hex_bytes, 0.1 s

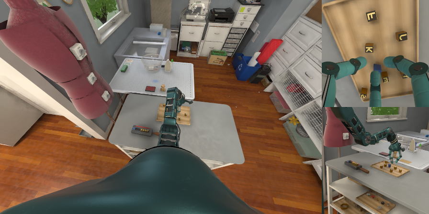R 130 728 501, 0 100 -1, -78 -1 -63, 27, tips 0 -26 152, 22 13 153, -12 7 153. Base. Camera 1540, 0 82 58, 100 0 0

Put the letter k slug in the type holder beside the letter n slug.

8097C182F800800800D22800800800800800800800800800800800800
